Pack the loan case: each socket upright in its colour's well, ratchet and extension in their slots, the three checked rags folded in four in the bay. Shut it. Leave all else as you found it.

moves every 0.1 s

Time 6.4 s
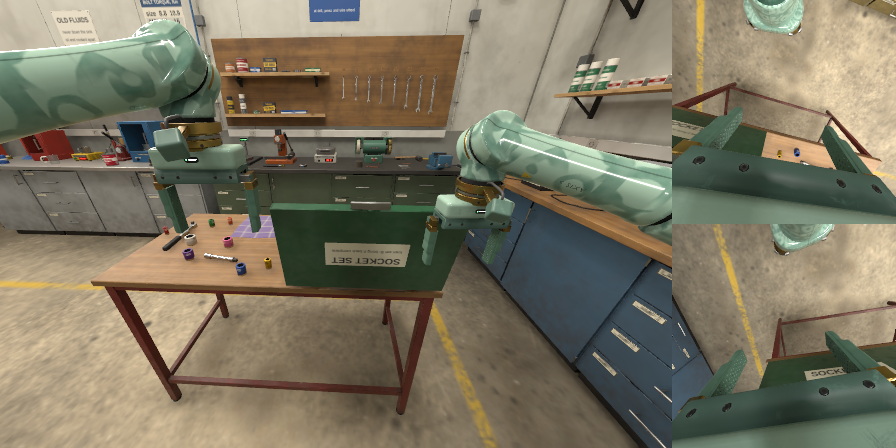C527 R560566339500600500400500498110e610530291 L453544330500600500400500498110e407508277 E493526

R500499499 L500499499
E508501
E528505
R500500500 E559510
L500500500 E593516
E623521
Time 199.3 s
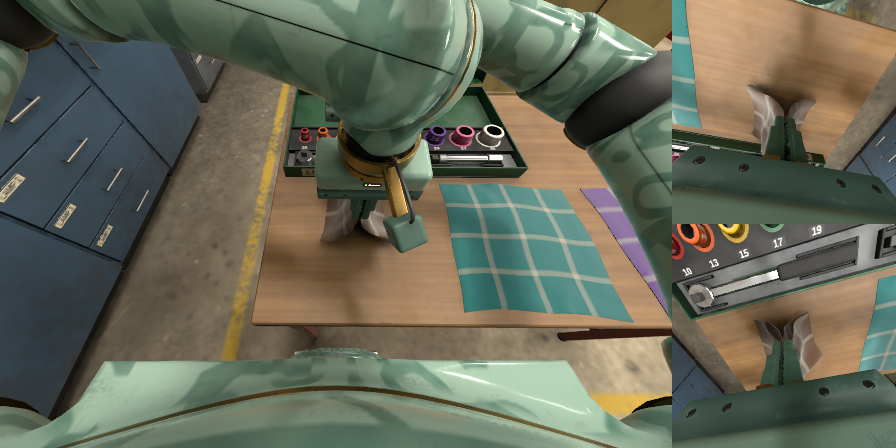C561 R510569321500599486600500497004e577535305 L509569294500599513400500502004e439509302 E500560

R501470501499504500500 L497472502500504500500
R501470502500507500500 L496472504500507501500
R501471504500510500500 L494474506500510501500
R503477506500514501500 L491479508500514501500
R504484507500516501500 L489485510500516501500
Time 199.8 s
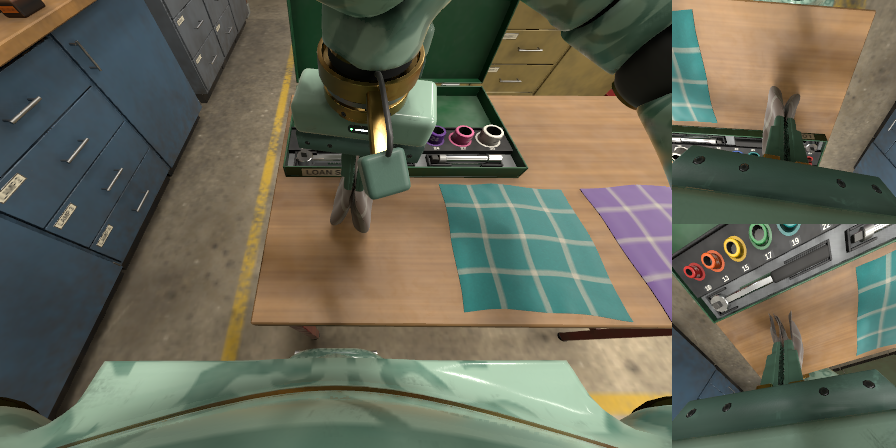C561 R511556323497599486598501480004e578522305 L506556298501599513402499520004e434503300 E500560

R504489508500517502500 L489489511500517502500e487509503
R503490508501518502500 L489490512501518502500
R503491507501518502500 L489492512501517502500
R503493506501517502500 L489494513501517502500
R503494507501517502500 L489494514501517502500
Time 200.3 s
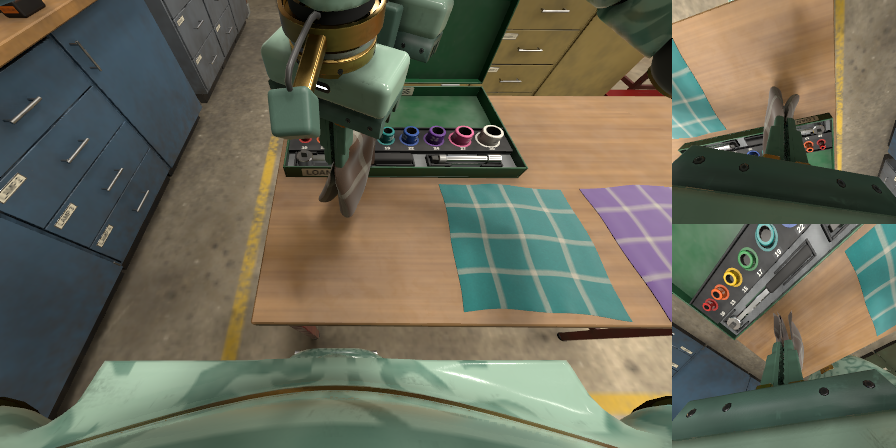C561 R513552327489599490587504451004e581518303 L500552304503599514413496549004e428507301 E500560

R503495508502517502500 L490495515502517503500
R502495508502517502500 L490495515502517503500
R502496507502517502500 L491495516502517502500
R501497508502518503500e506505499 L490496518502517502500e493515503
R501497508503518503500e505506500 L490497520503517503500
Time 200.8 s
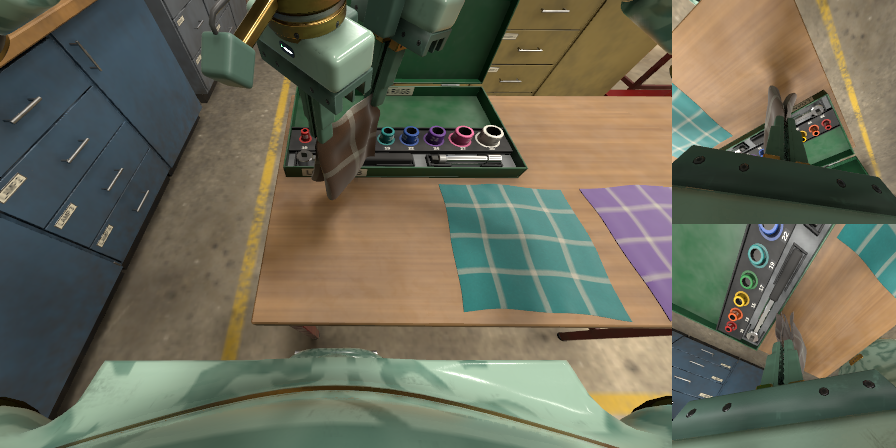C561 R514550332483598497567510426004e585518302 L495550313503599516433490573004e423513301 E500560

R501498509503517502500 L490498522503517503500
R500498510503517502500 L490498523503517502500
R498499512504517502500 L490498524504517502500
R498499513505516503500 L491499525505516503500
R498499514506516503500 L491499527506516503500
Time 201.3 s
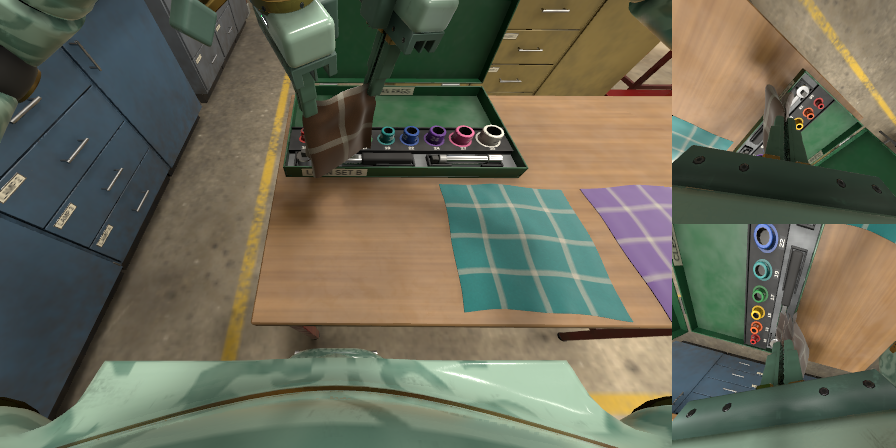C561 R514549338480597510541518411004e586518301 L490549326504598521458483589004e421520302 E500560

R498499515507516503500 L491499528507516503500
R497499516507516502500 L490500529508516502500
R496500517508516502500 L491500530508515502500
R496500519509515502500 L492500532509515502500
R496499522510514502500 L494500535510515502500
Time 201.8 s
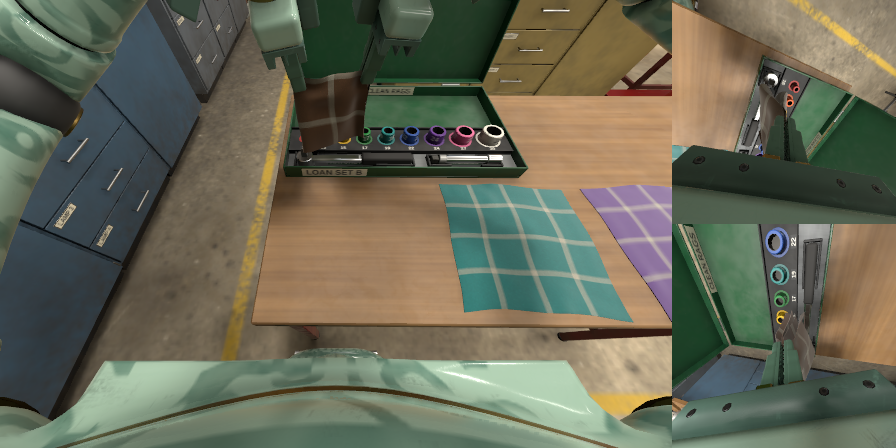C561 R512549347481594529514532406004e585518301 L485549342508594532486469594004e420531303 E500560

R496499528511514501500 L496500539511514501500
R496500533512512501500 L497500543513511501500
R497501539513508500500 L498500547514507500500
R498501544514504500500 L500500549514504500500
R499502546514501500500 L501501549514501500500
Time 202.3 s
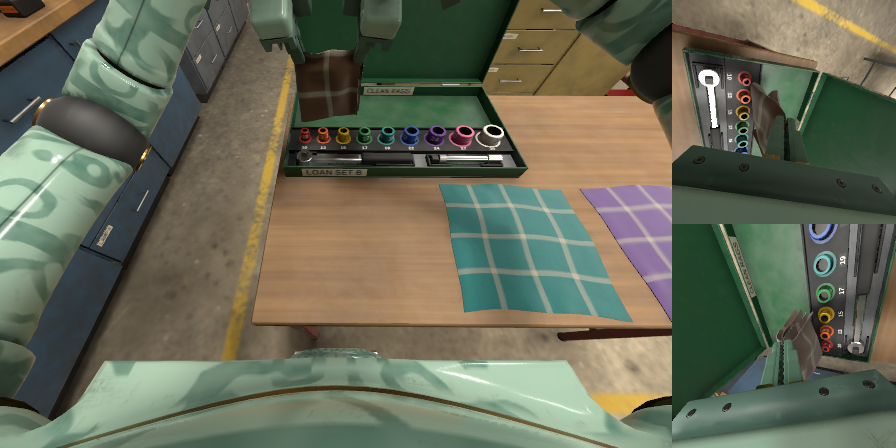C561 R510549367486585550500551414003e579520304 L484550366513586549500450587004e429545304 E500560

R500503546514500500500 L501503547514500500500
R501502545513500500500 L500503545513500500500
R501502543512500500500 L500503543513500500500
R501503539511500500500 L500503541512500499500
R501504535509500500500 L501503536510500499500
